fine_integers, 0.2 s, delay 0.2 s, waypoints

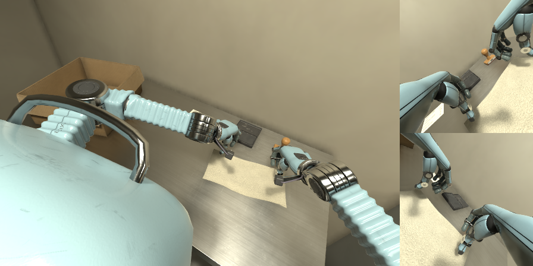R 621 -155 960, 0 0 -100, 91 41 0, 37, tips 16 62 127, 25 116 127, 7 116 127, -11 117 122, -28 120 106. L 616 32 960, 0 0 -100, -99 13 0, 37, tips 16 -62 127, 25 -116 127, 6 -116 127, -11 -117 123, -28 -119 106. Camera 135 -91 1462, 66 33 -68, 51 -85 9
62072,-15546,95992,17132,26329,11,3726,1612,6221,12732,2467,11594,12736,667,11599,12741,-1106,11656,12231,-2807,11996,10643,61568,3234,95954,20685,-23635,-84,3726,1608,-6221,12698,2460,-11598,12732,637,-11595,12698,-1137,-11680,12269,-2790,-11943,10632

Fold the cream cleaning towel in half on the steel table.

60744,-14996,96187,14961,27651,-40,3752,1603,6216,12677,2466,11615,12739,666,11619,12745,-1104,11667,12235,-2803,12016,10640,61668,2455,96089,18771,-25139,-25,3684,1613,-6249,12704,2460,-11620,12735,635,-11616,12703,-1135,-11701,12272,-2786,-11963,10629
